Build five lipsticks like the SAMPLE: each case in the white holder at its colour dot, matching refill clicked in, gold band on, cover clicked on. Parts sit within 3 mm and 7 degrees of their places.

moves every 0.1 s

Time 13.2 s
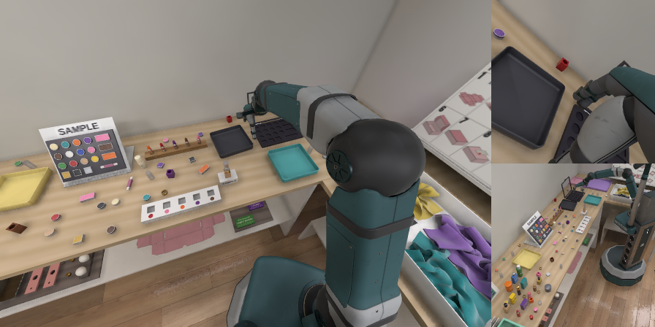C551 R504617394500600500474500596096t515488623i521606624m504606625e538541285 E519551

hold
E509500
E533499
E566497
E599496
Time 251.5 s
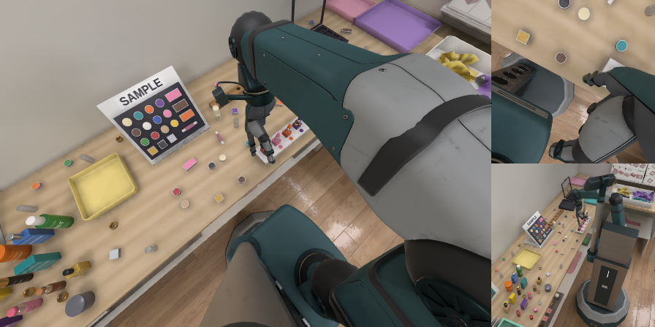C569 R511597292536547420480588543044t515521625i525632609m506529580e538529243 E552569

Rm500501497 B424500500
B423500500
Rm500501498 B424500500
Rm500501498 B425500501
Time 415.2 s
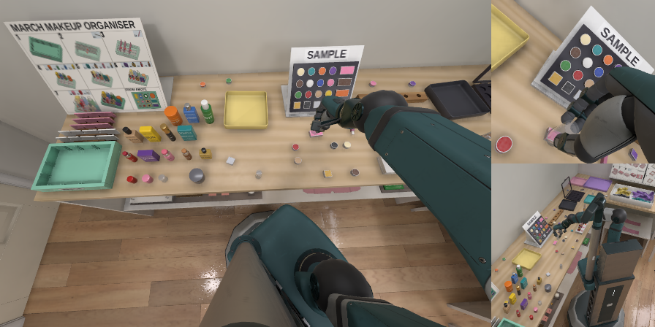C569 R557613325500600501513499599013t515532624i521560625m503560625e548525215 E552569

R556500492500514499500
R556501492499515500500
R556501492499515500500t501520493m501492496
R557501492500514499500
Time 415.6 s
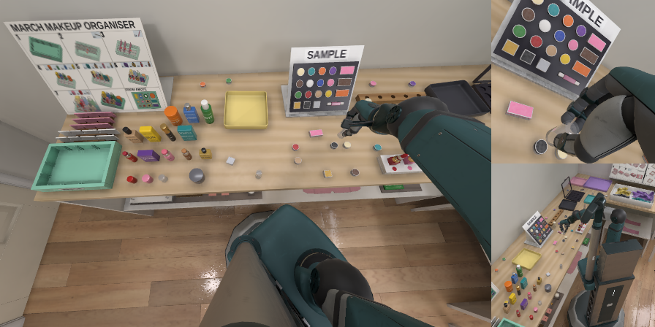C569 R578613322499600500533500594013t515532624i521560625m503560625e547525217 E552569

R557501491500514499500
R557501490500514499500
R556500490500513499500
R556498490500513499500
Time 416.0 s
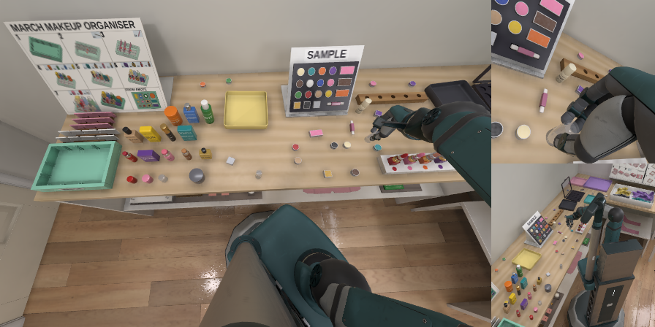C569 R600614318499600501551500586013t515532624i521560625m503560625e549525221 E552569

R556499488500512499500
R556500487500512499500
R553499488500511499500
R550498489499510499500
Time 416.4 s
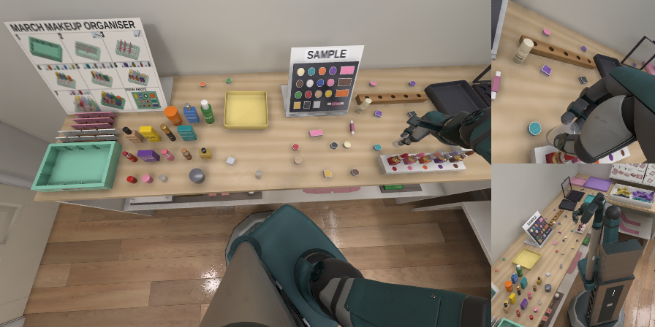C569 R621613314500600501565500576013t515532624i521560625m503560625e554525227 E552569

R545499490499508499500
R540500491500507499500
R536500491500507499500
R531500492500506499500
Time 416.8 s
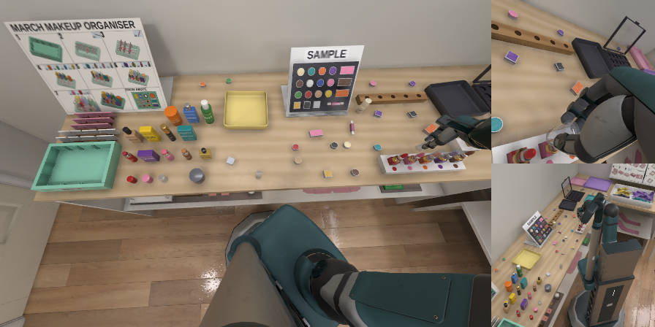C569 R637613310500600500573500569013t515532624i521560625m503560625e560526231 E552569

R525503494500504499500
R519507496500503499500
R511510498
R505510499
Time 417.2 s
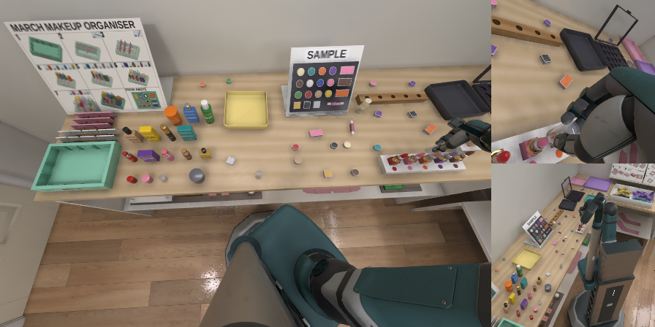C569 R645616309500600500576500565013t515532624i521560625m503560625e564527234 E552569

R502507499
R501504499
hold
hold
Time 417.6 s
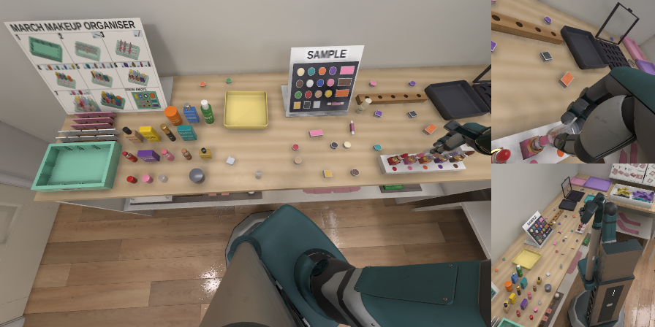C569 R645618308501600500576499565013t515532624i521560625m503560625e565528235 E552569

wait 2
R500501501
R499501501
R499501501
R498501500
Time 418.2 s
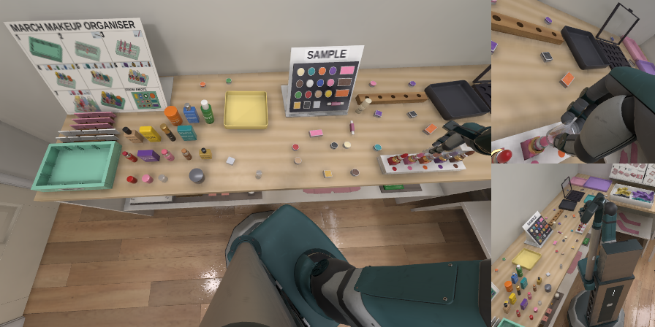C569 R645618309501600500576499566013t515532624i521560625m503560625e565528235 E552569

R499502499
R499503499
R499504500
R499504500
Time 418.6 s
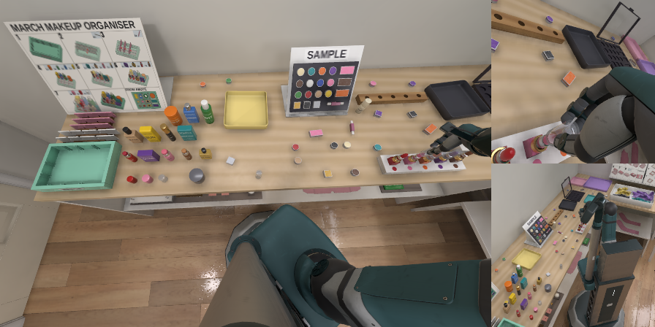C569 R644620309501600500575499566013t515532624i521560625m503560625e565528235 E552569

R500504500
R500504500
R500504501
R500503501
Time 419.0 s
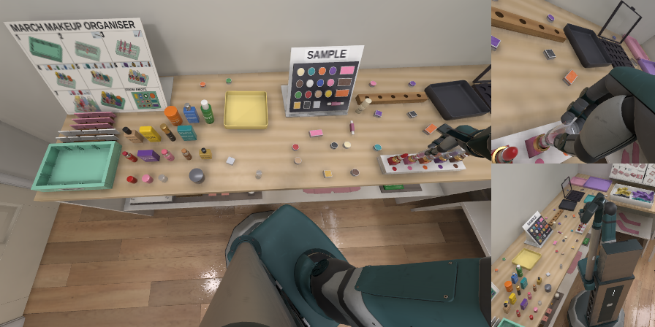C569 R644621309501600500575499566013t515532624i521560625m503560625e566528235 E552569

R500503500
R500503500
R500503500
hold
